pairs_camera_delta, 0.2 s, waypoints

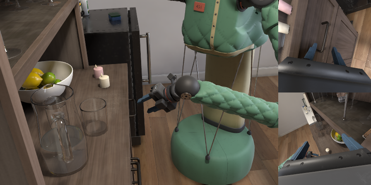R -161 -418 1083, -22 82 -53, -95 -7 30, 110. L 25 53 1161, -70 34 62, 66 64 39, 50. Camera 707, -5 -87 -49

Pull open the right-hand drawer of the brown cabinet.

R: position x=+0 y=+0 z=+0 rotation rx=+0.0 ry=-0.1 rz=+0.1 | L: position x=-3 y=+1 z=+4 rotation rx=-0.2 ry=+0.1 rz=+0.2
